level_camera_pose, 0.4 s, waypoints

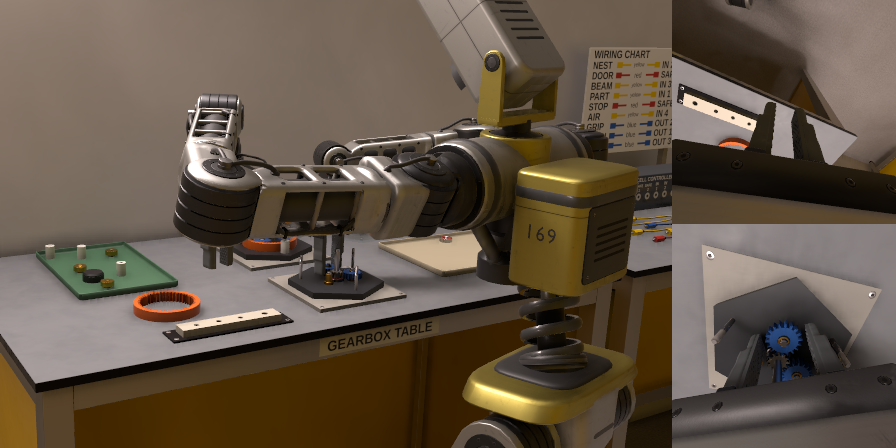R 6 517 1696, 0 100 1, 53 0 85, 48. L -157 388 1283, 0 100 0, -71 0 -70, 20. Base. Camera 1409, 1 25 97, 100 -4 0
R501629674500600501553500585048 L461597571500600500429500430020 B500500500

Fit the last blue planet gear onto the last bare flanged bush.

R505606676500600501550500586048
